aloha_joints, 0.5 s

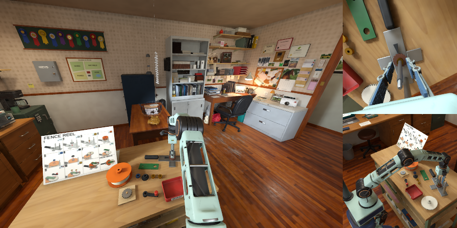R joints 22 55 9 62 -8 64 101, 640 -191 58, 0 0 -100, 91 -42 0, 42. Torso joints 330. Camera 5 98 683, 84 -37 -39, -40 -92 0
[0.384, 0.956, 0.154, 1.090, -0.137, 1.109, 1.767, 0.31, 0.330]

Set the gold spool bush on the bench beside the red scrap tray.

[0.382, 0.979, 0.148, 1.096, -0.136, 1.076, 1.767, 0.31, 0.330]
